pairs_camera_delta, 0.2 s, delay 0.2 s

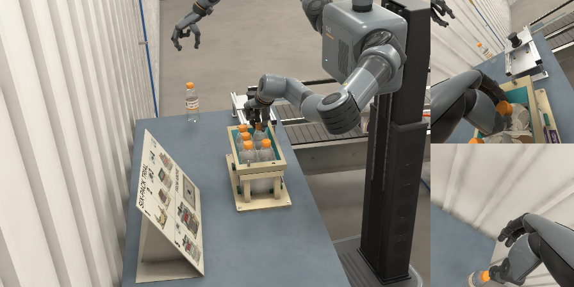R -107 -381 2121, 7 86 50, -100 5 5, 48, tips 17 14 123, 27 79 124, 6 79 124, -13 40 67. L 154 -63 1883, 8 86 51, 48 42 -77, 21, tips 16 -27 123, 25 -65 125, 6 -63 125, -13 -42 57. Base. Camera 1877, -8 -86 -50

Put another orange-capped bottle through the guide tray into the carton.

R: position x=+0 y=+0 z=+0 grip=+1 thumb thumb_x=+0 thumb_y=+0 thumb_z=+0 index index_x=+0 index_y=+0 index_z=+0 middle middle_x=+0 middle_y=+0 middle_z=+0 ring ring_x=+0 ring_y=+0 ring_z=+0 | L: position x=+1 y=+0 z=+0 grip=-13 thumb thumb_x=+0 thumb_y=+1 thumb_z=+0 index index_x=+0 index_y=-1 index_z=+0 middle middle_x=+0 middle_y=-1 middle_z=+0 ring ring_x=+0 ring_y=+1 ring_z=+0 | base forward=+0 left=+0 turn_left=+0.0
